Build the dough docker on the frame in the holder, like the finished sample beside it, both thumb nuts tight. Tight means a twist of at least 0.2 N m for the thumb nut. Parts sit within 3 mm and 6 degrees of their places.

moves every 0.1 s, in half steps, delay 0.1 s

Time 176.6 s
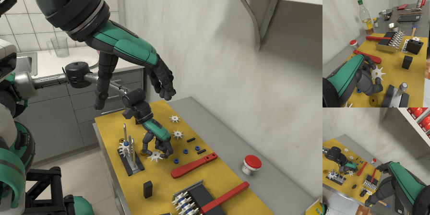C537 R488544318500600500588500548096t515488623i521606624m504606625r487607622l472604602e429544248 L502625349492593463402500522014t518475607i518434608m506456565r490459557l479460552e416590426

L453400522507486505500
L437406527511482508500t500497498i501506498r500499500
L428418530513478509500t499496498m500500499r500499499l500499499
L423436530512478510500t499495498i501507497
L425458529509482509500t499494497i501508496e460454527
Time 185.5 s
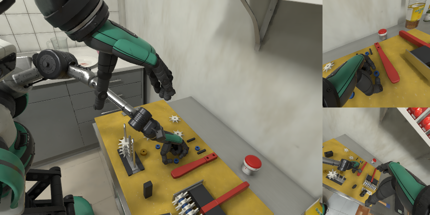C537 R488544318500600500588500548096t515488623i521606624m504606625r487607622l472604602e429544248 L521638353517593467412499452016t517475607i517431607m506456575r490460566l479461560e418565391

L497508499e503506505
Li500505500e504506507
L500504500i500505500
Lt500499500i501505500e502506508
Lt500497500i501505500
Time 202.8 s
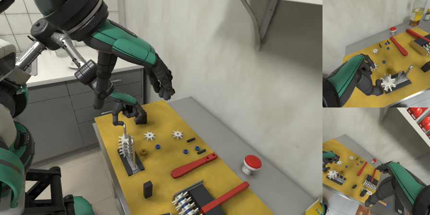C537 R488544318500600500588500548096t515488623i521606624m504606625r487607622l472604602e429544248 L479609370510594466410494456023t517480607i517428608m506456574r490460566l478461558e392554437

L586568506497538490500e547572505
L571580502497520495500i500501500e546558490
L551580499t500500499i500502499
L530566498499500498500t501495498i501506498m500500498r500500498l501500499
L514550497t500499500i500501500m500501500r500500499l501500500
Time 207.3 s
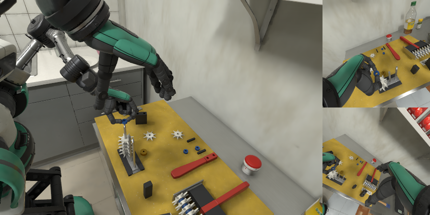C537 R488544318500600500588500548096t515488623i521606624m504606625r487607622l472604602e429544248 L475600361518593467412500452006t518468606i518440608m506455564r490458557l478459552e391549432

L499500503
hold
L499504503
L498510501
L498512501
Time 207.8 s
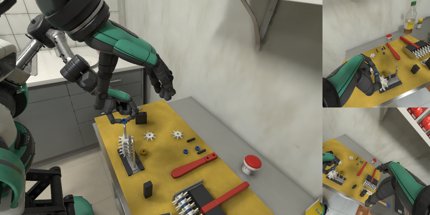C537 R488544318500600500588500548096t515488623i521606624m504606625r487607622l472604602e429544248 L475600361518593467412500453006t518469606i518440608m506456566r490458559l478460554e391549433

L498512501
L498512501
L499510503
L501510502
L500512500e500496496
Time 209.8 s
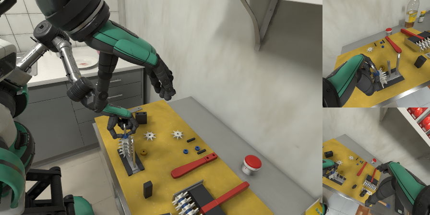C537 R488544318500600500588500548096t515488623i521606624m504606625r487607622l472604602e429544248 L474617361518593467412500453006t518468606i518440608m506456567r490458559l478460554e395553433

L498506501e498494496
Le499498498
hold
hold
hold
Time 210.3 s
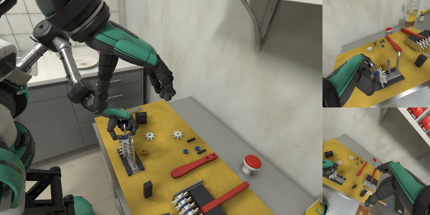C537 R488544318500600500588500548096t515488623i521606624m504606625r487607622l472604602e429544248 L474619361518593467412500453006t518468606i518439608m506456567r490458559l478460554e395553433

hold
L500498500t500499500
L500498500500498500500t500499500i500502499
L500498500500500500500t500500499i500499500
L500496500t500501499
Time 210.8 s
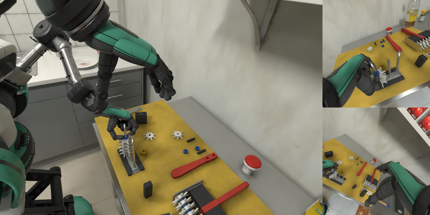C537 R488544318500600500588500548096t515488623i521606624m504606625r487607622l472604602e429544248 L474618361518593467412500452006t518468607i518439608m506456567r490458559l478460554e395553433

L500486500t500502500i500498500
L498476505t500501500i500500499
L496474531500496500500t500502500i500499500
L498482559500492500500t499507500i499492500m500500502r500500502l500500502
L531498574500486500500t498512501i498487500m500501505r500501504l500500503e484508522
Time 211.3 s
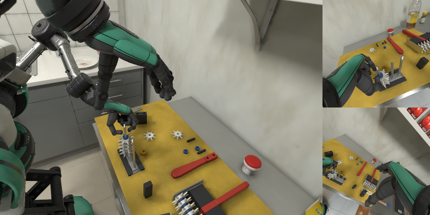C537 R488544318500600500588500548096t515488623i521606624m504606625r487607622l472604602e429544248 L474614365518593467413500451010t518471606i518437608m506456567r490458559l478460554e392552434

L567514576500478500500t497511502i498488500m500500505r500501505e513514500
L599528562500468500500t498507501i499493500m500500504r500502503e546520475
L613538546502464499500m500500503r500500502l500500502e567526455
L619544532502460499500r500500502e579534438
L618546526502460499500t501500500e583544425
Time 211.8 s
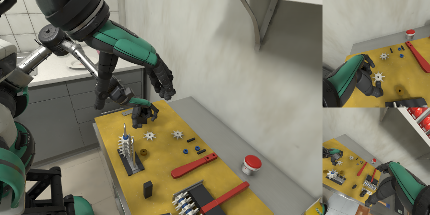C537 R488544318500600500588500548096t515488623i521606624m504606625r487607622l472604602e429544248 L496620382525593473427499431029t515484607i516423608m506456573r490460565l478460558e398557433

L610546518501466497500l501501502e578554423
L597542514501472497500e566564431
L573534508501480497500e552568452
L550526502501488497500e534558465
L528516502e517540485
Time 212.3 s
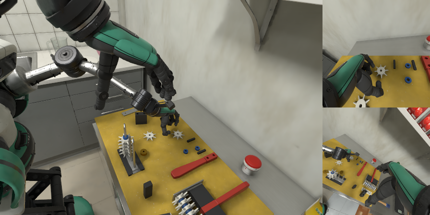C537 R489544318500600500588500548096t515488623i521606624m504606625r487607622l472604602e429544248 L520631387531593480447499415029t516484607i516423608m506456574r490460566l479461560e416572416

L513508500499496498500e509522491
Le504512498
hold
hold
hold
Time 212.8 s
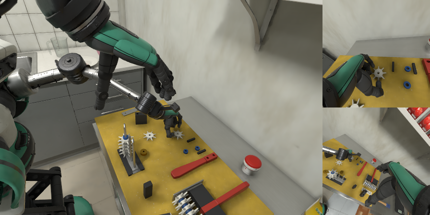C537 R488544318500600500588500548096t515488623i521606624m504606625r487607622l472604602e429545248 L523632387532593481449500414029t516484607i516423608m506456574r490460566l479461560e419578413

L511520504e507526496
L520538508e512544492
L516540505e507542496
L506524504t500496499i500503500e502526504
L498516501t501494499i501505500e504514503
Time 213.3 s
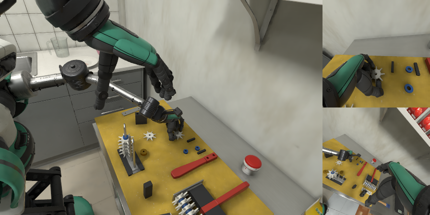C537 R488544318500600500588500548096t515488623i521606624m504606625r487607622l472604602e429544248 L526639388532593480449499414029t516484607i516423608m506456574r490460566l479461560e421584412

L498506501i501505500e500512504
Lt500497500i500505500e500514504
L500504500500502500500t500498500i500505500
Li501505500
L501504502500498500500t499503500i500500501e501514502
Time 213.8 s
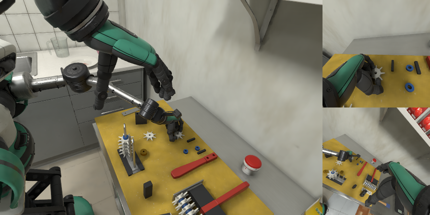C537 R488544318500600500588500548096t515488623i521606624m504606625r487607622l472604602e429544248 L526640388532593480448500414020t517478606i517431608m506456574r490460566l479461560e421587413

L500504500500498500500t499499499i500502499r500500499l500500499e501518502
L500504500500502500500t500496499i501504498m500500497r500500497l500500497e500514504
L500504500500502500500t500491498i501508497l501500497e501502502
L498502501500498500500m500500497r500500497l501499497e503494496
L500502500i501508498m500500497r500500497l501499498
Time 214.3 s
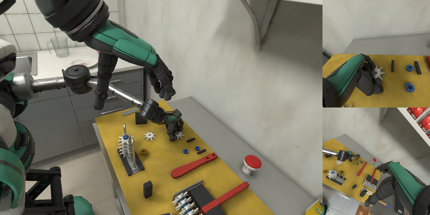C537 R488544318500600500588500548096t515488623i521606624m504606625r487607622l472604602e429544248 L526640388532593480448500414017t518477606i517433607m506456571r490460563l479461557e421590414

L500502500500502500500i501508498m500500497r500500497l500500498
L500496500t500493499m500500497r500500497l500500498
L497484499m500500497r500500497l500500498
L490458494t499495498m500500497l500499498
L478434488501500502500t500497499i501505499m500500497r500499498l500499498
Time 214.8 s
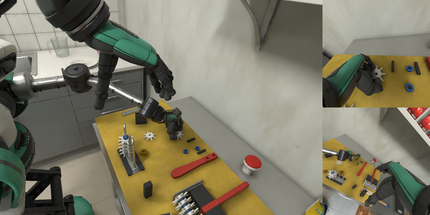C537 R488544318500600500588500548096t515488623i521606624m504606625r487607622l472604602e429544248 L525638388532593480448499415015t517475607i518435607m506456566r490460559l479460553e421588414

L463418480500504504500i501503499m500499498
L449412474500508504500i501504499r499498499e478446527
L434410466499510507500t500496498i501505498l500499500
L425414462498512510500i501506498m500500499
L418422456498514510500t500495497i501507497r500499499l500499499
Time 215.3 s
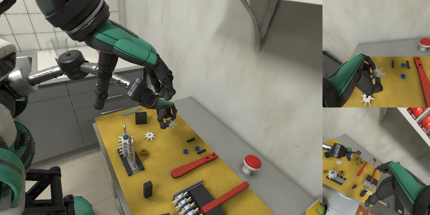C537 R488544318500600500588500548096t515488623i521606624m504606625r487607622l472604602e429544248 L513616381527594479444497417015t518474607i518434608m506455564r490458557l478459552e416577420

L413430456498514510500t500494497i501508497
L407440453499514512500i501509496e473460518
L402450448499514512500m500499500e475460513
L402464448500512509500
L411474453499510507500
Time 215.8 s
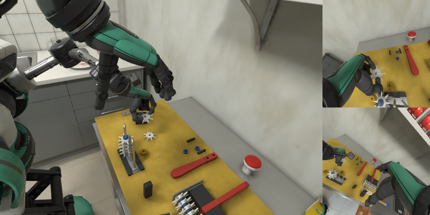C537 R488544318500600500588500548096t515488623i521606624m504606625r487607622l472604602e429545248 L489600369517595475435492425015t518474607i518434608m506455563r490457556l478458551e409567426

L431492465501506506500
L453500477500504504500
L473504487
L485504492t500496498i501506498
Lt499498498i500504498
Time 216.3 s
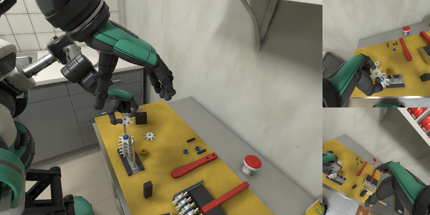C537 R488544318500600500588500548096t515488623i521606624m504606625r487607622l472604602e429544248 L475599362514596475432491428015t518474607i518434608m506455563r490457556l478458551e407564428

Lm500501501l501501501
L499498498501502502500i501505498r500500501
Lm500501501
hold
L500500500
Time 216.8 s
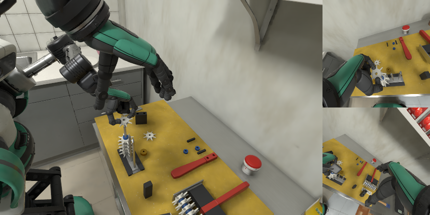C537 R488544318500600500588500548096t515488623i521606624m504606625r487607622l472604602e429544248 L474599361512596475431490428014t517474607i518434608m506456564r490457557l479459552e407564428

L500502500
L500504500
L500508500
L500510500
L500512500
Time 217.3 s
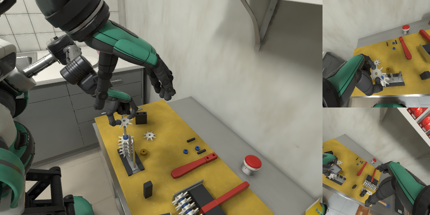C537 R488544318500600500588500548096t515488623i521606624m504606625r487607622l472604602e429544248 L474600361513596475431490428014t517474607i518434608m506456564r490457557l479459552e407564428

L498512501e498498501
L498512501
L500510500
L499510498
L499510498
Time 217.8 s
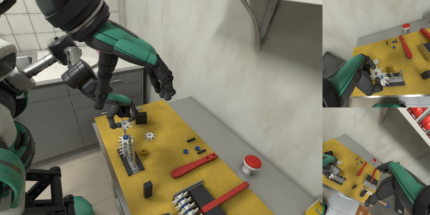C537 R488544318500600500588500548096t515488623i521606624m504606625r487607622l472604602e429544248 L474603361513596475431490428014t517474607i518434608m506456564r490457557l479459552e407565428

L500510500
L500512500
L500512500
L500510500
hold
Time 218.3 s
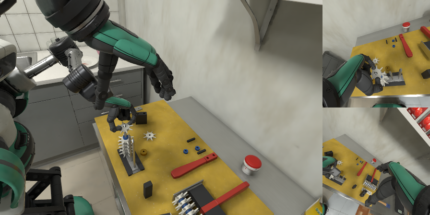C537 R488544318500600500588500548096t515488623i521606624m504606625r487607622l472604602e429544248 L474606361513596475431490428014t517474606i518434608m506456564r490457557l479459552e407566429

hold
hold
L500514500500496500500
L500530500500494500500
L500538500500492500500t500499499m500500501r500500501l500500501
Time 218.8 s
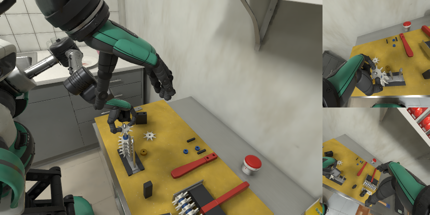C537 R488544318500600500588500548096t515488623i521606624m504606625r487607622l472604602e429544248 L474609361513596475432490427014t517474606i518434608m506456564r490457557l479459552e408567429

L500536500500492500500
L497526499
L499514498500498500500
L500504500
hold
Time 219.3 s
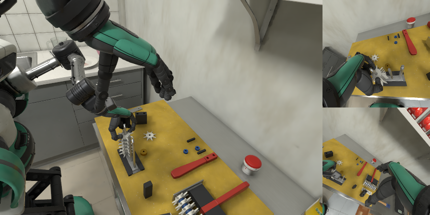C537 R488544318500600500588500548096t515488623i521606624m504606625r487607622l472604602e429544248 L474616361514596475436490424015t517474607i518434608m506456565r490457558l478459553e409570428

hold
Lt500499500i500503499
Lt499500500i500501500
Lt500501500i500499500
L500496500t500502500i500498500
L498486501t500503500i500497500
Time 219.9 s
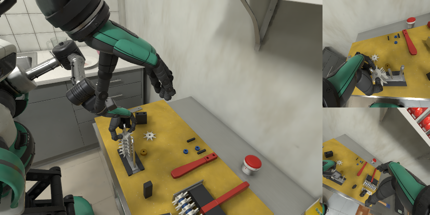C537 R488544318500600500588500548096t515488623i521606624m504606625r487607622l472604602e429544248 L474616361514596475436490424015t517475607i517434608m506456565r490457558l478459553e409570428

L498472501t500503500i500497500e494482496
L501450502t499507500i499490499m500501503r500501502l500501502
L509430500499502498500t499505500i499492500m500500506r500502504l500502503
L534422501500504496500i499495500m500500506r500500504l500501502
L564432503500506496500t500497500i500504500m500500506r500501506l501501505
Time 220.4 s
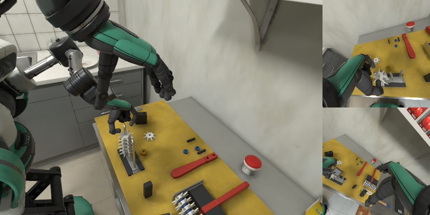C537 R488544318500600500588500548096t515488623i521606624m504606625r487607622l472604602e429544248 L475606362514596475435490424027t516482607i517424608m506457568r490459560l478460555e408565427

L594474504499508494500t500494500
L610522505500510491500i501505500e529524468
L611562507499512489500i501504500e531538473
L605578508499512489500i500503500e532548475
L600588508499510489500e529556474
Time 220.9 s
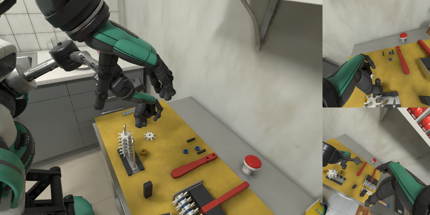C537 R488544318500600500588500548096t515488623i521606624m504606625r487607622l472604602e429544248 L499603363517595474429494430019t516477607i517429608m506457574r490460566l479461559e413568419

L597592510499510489500t500501499i500502499e529560470
L585590509499510489500t501496498i501506498m500500498r500500498l500500499
L571582507499508489500t501500500i500501500m499500500r500500499l500500501e522568473
L548568503t501499501i500498501m500500501l500500501e517560476
L530550503500502496500t500501501m500500501r500500501
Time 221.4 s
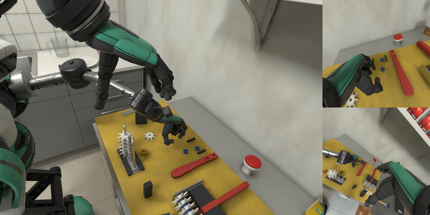C537 R488544318500600500588500548096t515488623i521606624m504606625r487607622l472604602e429544248 L522625365522593471423498437014t517475606i518434607m506457573r490460565l479461559e421584411

L518528500
L509514500
L504506498499500498500l500500499
hold
hold
